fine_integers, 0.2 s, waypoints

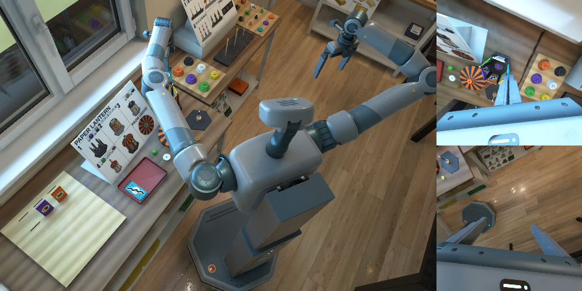R 361 -485 475, 0 0 -100, 0 -100 0, 128. L 807 118 258, -1 0 -100, 89 -46 -1, 3. Base. Camera -291 456 1490, 41 -28 -87, -42 -91 9
36064,-48461,47465,-31388,-12,37,12800,80744,11825,25798,-26782,-16294,100,282,0,0,0

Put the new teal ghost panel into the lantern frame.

36025,-48330,47528,-31402,-14,18,12800,80790,11928,24033,-26819,-16306,64,0,3,-7,-3
